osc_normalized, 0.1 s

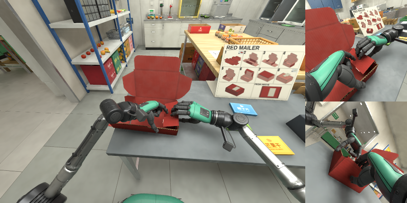R 472 -81 58, 31 70 -65, 5 67 74, 37, tips 15 22 124, 21 74 125, 4 73 125, -12 73 121, -28 75 109. L 440 -10 73, -5 -50 -87, -88 44 -20, 57, tips 16 2 124, 15 -95 126, 6 -44 74, -10 -40 66, -21 -39 60. Base. Head 4 32. Camera 180 6 441, 71 6 -70, 7 -100 -1

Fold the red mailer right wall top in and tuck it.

[0.000, 0.000, 0.000, 0.000, 0.000, 0.000, 0.55, 0.000, 0.000, 0.000, 0.000, 0.000, 0.000, 0.001, 0.004, 0.006, 0.000, 0.000, 0.000, 0.000, 0.000, 0.000, 0.010, 0.000, -0.005, 0.012, 0.022, 0.000, -0.15, 0.000, 0.000, 0.000, 0.000, 0.000, 0.000, 0.000, 0.000, 0.000, 0.000, 0.000, 0.000, 0.000, 0.000, 0.000, 0.000, 0.000, 0.000, 0.000, 0.000]
